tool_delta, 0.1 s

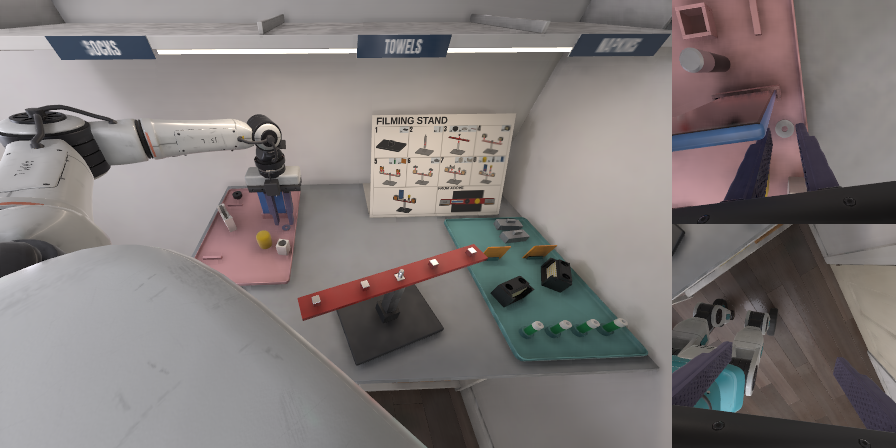R 337 250 -78, -11 99 -13, 80 0 -60, 128. L -154 460 477, 1 100 0, 100 -1 4, 31. Base. Head 38 45. Camera 1359, 0 71 71, 100 0 0

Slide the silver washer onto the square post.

L499500505 B500500500
